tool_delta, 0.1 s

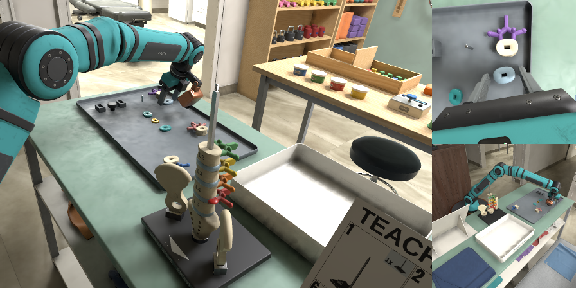R -129 487 1095, -31 92 23, 61 0 79, 62. Camera 1268, 5 52 85, 99 -10 0

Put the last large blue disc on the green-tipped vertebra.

R500500500500500500461
